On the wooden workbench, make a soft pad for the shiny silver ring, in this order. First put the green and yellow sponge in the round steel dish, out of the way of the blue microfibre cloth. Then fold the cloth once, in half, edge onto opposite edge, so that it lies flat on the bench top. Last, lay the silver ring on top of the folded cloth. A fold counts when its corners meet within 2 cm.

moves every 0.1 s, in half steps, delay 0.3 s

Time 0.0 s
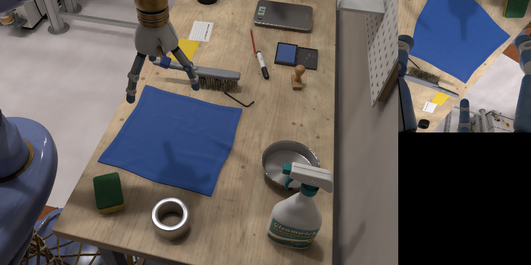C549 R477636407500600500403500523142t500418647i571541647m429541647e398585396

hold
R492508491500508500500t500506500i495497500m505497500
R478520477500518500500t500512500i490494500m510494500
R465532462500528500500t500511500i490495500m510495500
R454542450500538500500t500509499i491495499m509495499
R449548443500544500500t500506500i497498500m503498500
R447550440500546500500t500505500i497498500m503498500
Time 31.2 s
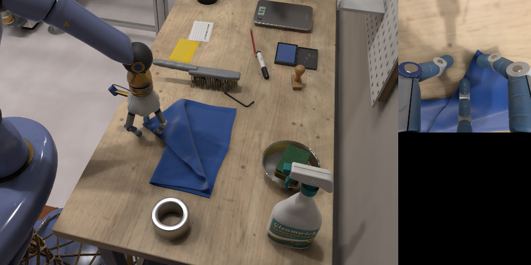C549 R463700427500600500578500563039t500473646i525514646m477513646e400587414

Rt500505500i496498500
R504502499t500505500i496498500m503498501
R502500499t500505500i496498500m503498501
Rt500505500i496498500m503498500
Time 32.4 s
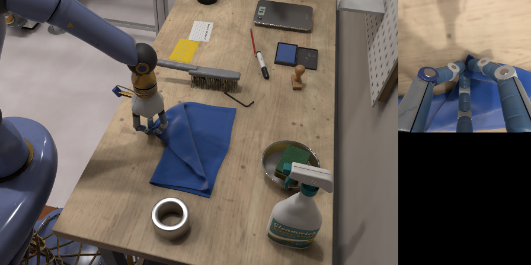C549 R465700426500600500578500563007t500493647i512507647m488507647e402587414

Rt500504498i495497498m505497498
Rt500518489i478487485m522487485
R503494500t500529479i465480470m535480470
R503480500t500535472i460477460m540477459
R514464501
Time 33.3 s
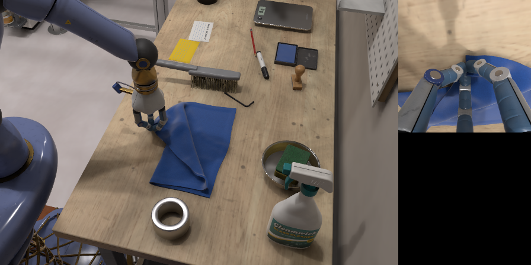C549 R467695426500600500578500563000t500498647i507501646m493506647e401587414

R573480506500498500500t500518484i473499478m509477483
R577496508t500504496i484505493m497482497
R577510510t500485508i504517509m477492513
R574518516t500480510i506520509m473495515
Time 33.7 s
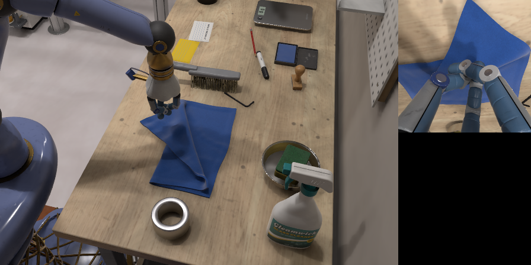C549 R478684426499600500578500563019t500513637i498484634m521508631e405589414

R571520518m475495514
R561518516t500488506i498518505
R547516512t500495502i492512501m485496508
R529510509t500499500i491508499m489495505
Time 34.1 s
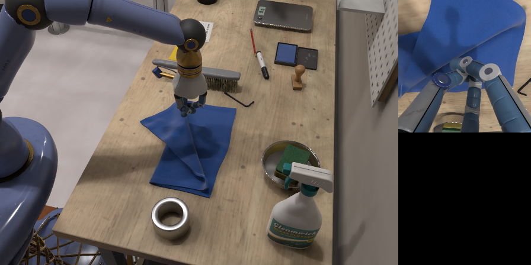C549 R495685428499600500577501563012t500508641i507486642m517507636e419599417

Rt500498501i493508500m488496505
R501500502
R500500500t500516489i471495482m510484489
Rt500524482i462490471m518479478
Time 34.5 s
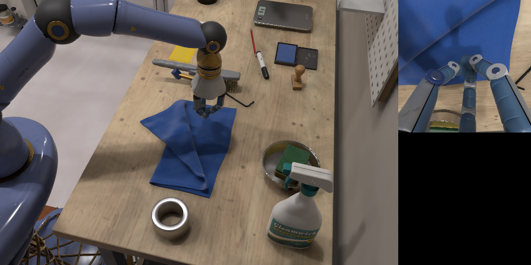C549 R506688431499600500577501563001t500498646i512495647m507506642e428608419

Rt500525481i462490468m519478476
Rt500525480i460490466m519477474
Rt500516487i470498477m510478483
Rt500510492i478503486m503480490
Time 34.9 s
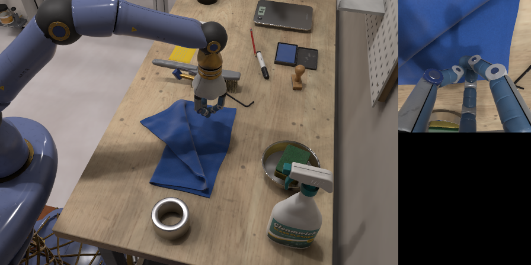C549 R506689431500600500577500563000t500499645i511494646m509506641e428608419

Rt500488507i502517507m479494511
Rt500484509i503518507m476494513
hold
hold
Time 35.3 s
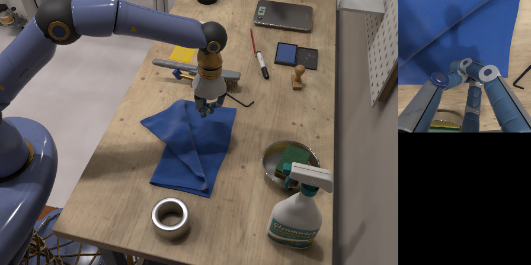C549 R506689431500600500577500563017t500512638i502485639m520508634e428608419

Ri494513501
Rt500496502
Rm486496506
hold
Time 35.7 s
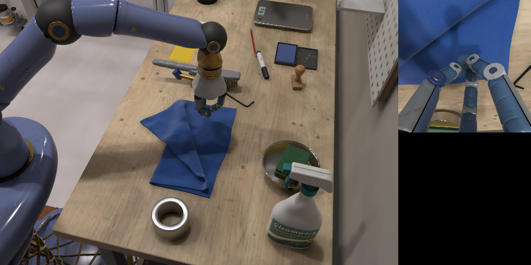C549 R506689431500600500577500563003t500500645i512491646m511506640e428608419

hold
Rt500507495i480502491m499489497
Rt500513491i472498484m507484491
Rt500518487i466494477m512481484
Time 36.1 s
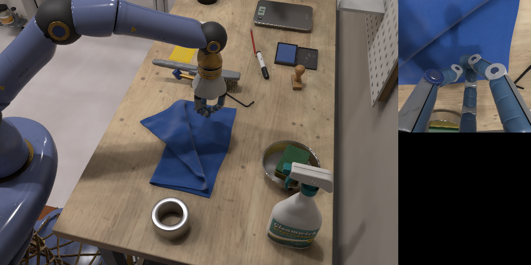C549 R506689431500600500577500563002t500499646i512493647m509507641e428608419

Rt500522483i462492470m516478478
Ri463493471
Rt500514489i472499480m508480486
Rt500508494i478503488m502483493
Rt500489506i501516506m480495510
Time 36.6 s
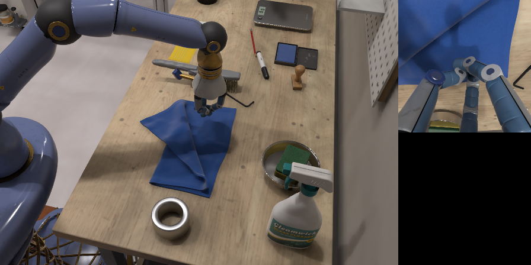C549 R506689431500600500577500563009t500506641i504486640m516507637e428608419

R492500499t500487506i503512504m482500510
R471498496t500479507i508515504m476504510
R448496494t500471504i515519502m467511508
R431496493t500472502i518518500m468513505
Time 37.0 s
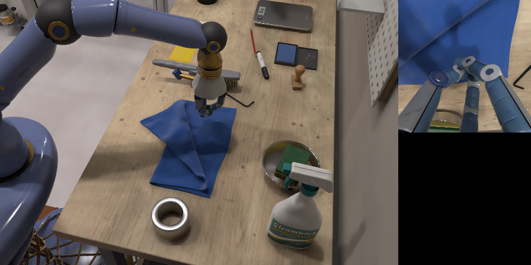C549 R506689431500600500577500563009t500506641i506488644m516507637e428608419

R420496492t500481500i514516500m476506501
R411498491t500488500i507511500
R408500491t500496499
R408506491t500499499
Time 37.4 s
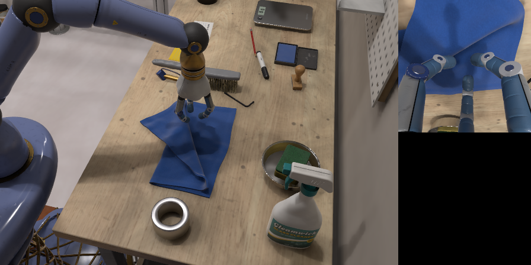C549 R493688430500600500577500563036t500474648i524508647m482517647e420600418

R415514493
R428520493
R444522495
R459520495
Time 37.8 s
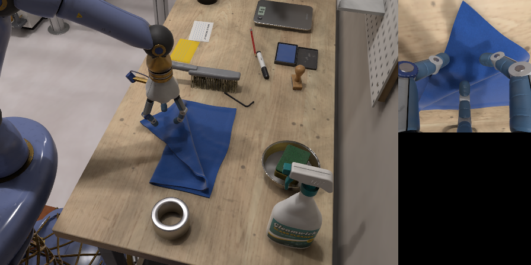C549 R476689428501600500577499563050t500467647i528516647m472516647e405589415

R473514496
R489508499
hold
hold
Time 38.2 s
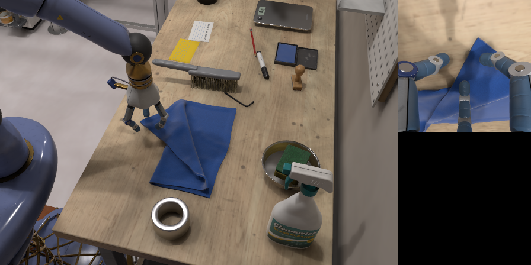C549 R462694427500600500577500563050t500467647i528517647m471516647e397585414

hold
hold
R500506500
R500510500500498500500
R501510502
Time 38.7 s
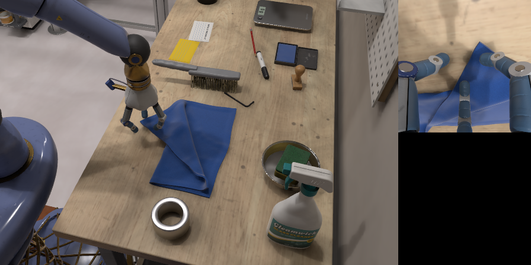C549 R462695427500600500577500563050t500467647i528517647m471517647e397585414

R501510502500498500500
R500512500
R500512500500498500500
R500510500
